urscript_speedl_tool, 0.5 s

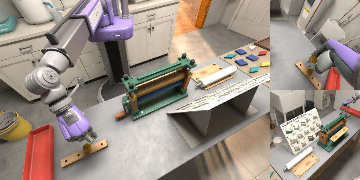R -194 427 167, 0 100 1, 64 0 -77, 25, tips 15 26 122, 23 65 123, 6 66 123, -8 28 64, -17 31 56. Base. Camera 586, -6 76 65, 100 7 0

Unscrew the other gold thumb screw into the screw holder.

speedl(in_tool([0.002, -0.003, 0.124, 0.00, 0.00, 0.00]), a=5)
rq_move(230)
set_thumb([0.000, 0.001, -0.001])
set_index([0.001, 0.002, 0.000])
set_middle([0.000, 0.002, 0.001])
set_ring([0.000, 0.000, 0.000])
set_little([0.000, 0.000, 0.000])
set_base([0.000, 0.000, 0.000])
